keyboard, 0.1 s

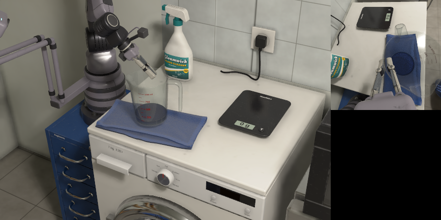R -66 783 1366, 63 76 -12, -14 -4 -99, 5. Camera 939, -2 56 83, 100 3 0

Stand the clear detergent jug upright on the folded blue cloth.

> f5 x5
